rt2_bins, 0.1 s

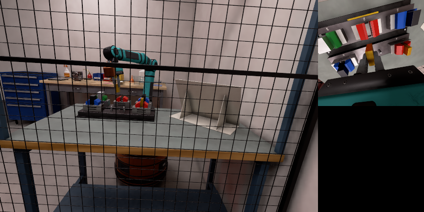R 447 -240 195, 14 17 -97, 18 96 20, 18. Base. Camera 1563 -170 346, -95 20 -25, 19 98 6

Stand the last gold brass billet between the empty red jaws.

0 118 135 124 128 128 127 254 128 128 128
